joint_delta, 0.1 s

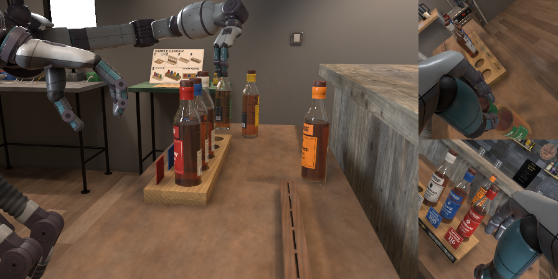R joints 111 114 -75 128 97 -34 0, 540 -520 197, 33 8 -94, 91 24 34, 60, tips 21 18 153, 30 98 155, 6 98 155. L joints 130 42 -86 72 128 -89 -72, 803 214 222, 0 0 -100, 26 97 0, 18, tips 22 -38 153, 30 -76 154, 6 -77 154. Torso joints 355. Camera 765 -1247 335, -1 97 -25, 100 1 0

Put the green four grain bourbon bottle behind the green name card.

R501502499500502501498501t500500500i500500500 L508497506498501491508485t503473490i499518493m501510496
